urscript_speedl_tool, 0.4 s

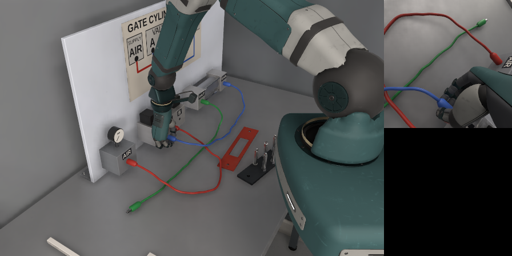R -65 650 921, 26 78 57, -44 62 -65, 11, tips 16 35 123, 21 60 124, 4 61 125. Base. Camera 713, 0 55 83, 100 0 0

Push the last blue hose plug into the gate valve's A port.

speedl(in_tool([-0.014, -0.001, 0.004, 0.03, -0.06, 0.04]), a=5)
rq_move(255)
set_thumb([0.000, 0.000, 0.000])
set_index([0.000, 0.000, 0.000])
set_middle([0.000, 0.000, 0.000])
set_base([0.000, 0.000, 0.000])
